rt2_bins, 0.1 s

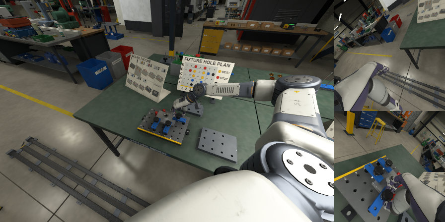R 503 -324 955, -1 -1 -100, 57 82 -1, 27, tips 14 25 124, 24 68 125, 5 66 124, -10 41 56, -22 41 51. L 411 463 1217, 0 0 -100, -100 0 0, 96, tips 15 12 123, 21 -106 124, 4 -106 125, -13 -107 122, -28 -104 102. Base. Head -28 47. Camera 120 -38 1492, 61 -32 -73, -47 -88 0

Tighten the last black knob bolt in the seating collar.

0 127 129 128 128 129 106 224 128 127 128 128 128 128 128 128 128 128 129 128 128 128 128 128 128 128 128 128 128 0 128 128 128 128 128 128 128 128 128 128 128 128 128 128 128 128 128 128 128 128
